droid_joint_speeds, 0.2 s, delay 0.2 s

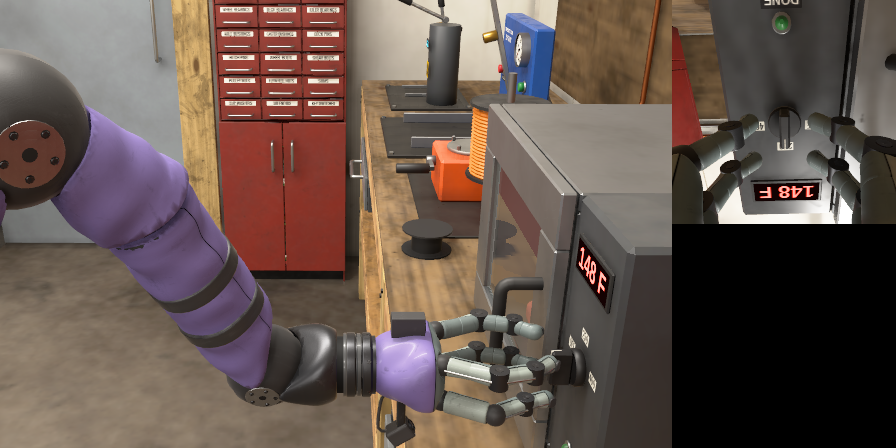R joints -31 42 10 108 -140 70 66, 684 294 1073, 100 0 0, 0 100 0, 40, tips 19 -28 147, 18 28 147, -18 28 147, -18 -28 147. Torso joints 537. Camera 504 -306 1456, -1 93 -37, 100 1 0

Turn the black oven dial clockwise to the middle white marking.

[-0.07, -0.10, 0.04, 0.21, 0.09, 0.13, 0.03, 0.57, 0.000, -0.009, 0.000, 0.000, 0.013, 0.000, 0.000, 0.015, 0.000, 0.000, -0.013, 0.000, 0.000]
